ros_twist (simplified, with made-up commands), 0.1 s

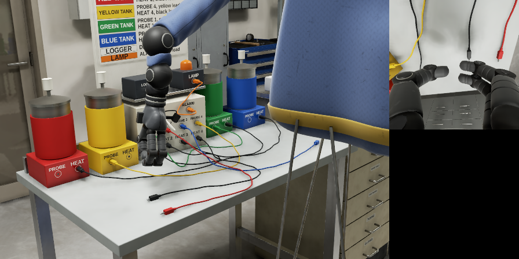R 658 20 101, 11 15 -98, -90 44 -3, 20, tips 0 -22 159, 15 20 160, -15 20 160. Base. Camera -270 896 575, 62 -73 -28, -77 -64 -3

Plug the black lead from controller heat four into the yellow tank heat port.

twist: {linear: {x: -0.096, y: 0.019, z: -0.044}, angular: {x: -0.02, y: 0.01, z: 0.60}}
gripper: {position: 0.019}
thumb: {thumb_x: 0.000, thumb_y: 0.000, thumb_z: 0.000}
index: {index_x: 0.000, index_y: 0.000, index_z: 0.000}
middle: {middle_x: 0.000, middle_y: 0.000, middle_z: 0.000}
cmd_vel: {linear: {x: 0.000, y: 0.000}, angular: {z: 0.00}}
